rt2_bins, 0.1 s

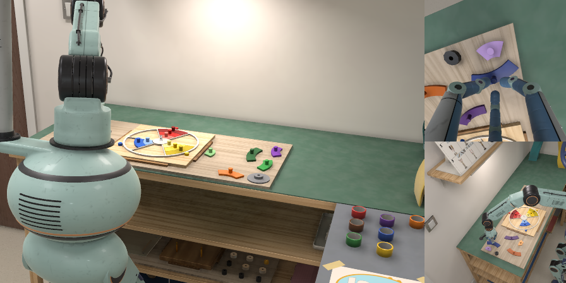R 545 321 59, 0 0 -100, 68 -73 0, 21, tips 0 -19 147, 16 9 146, -16 9 147. Base. Camera -1238 -747 734, 89 29 -36, 32 -95 2

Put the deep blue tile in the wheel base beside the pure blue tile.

0 127 127 124 128 128 128 218 128 128 128 128 128 128 128 128 128 128 128 128
